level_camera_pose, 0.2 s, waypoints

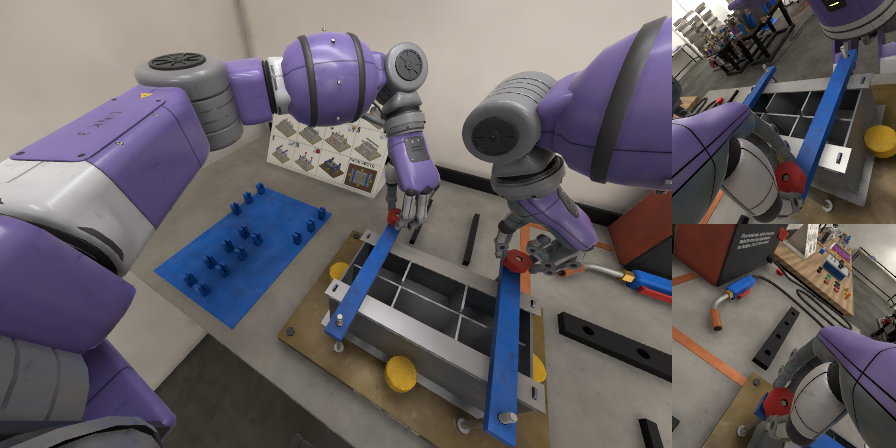R 282 287 211, 1 100 0, 89 -1 -45, 27, tips 15 25 124, 24 66 125, 6 69 125, -10 43 55. L 114 289 306, 0 100 -1, -31 1 95, 28, tips 15 -24 124, 24 -68 126, 6 -67 125, -10 -43 56. Base. Camera 436, 0 71 70, 100 0 0
R571572303501600500589499455027t500500500i500500500m500500500r500500500 L528572327500600499469501595028t500500500i500500500m500500500r500500500 B500500500

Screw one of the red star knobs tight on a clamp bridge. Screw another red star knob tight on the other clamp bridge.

R570572302500600501597500475014t500499500i500501500m500501500 L528572327500600500450500587026t500501500i500499500m500499500
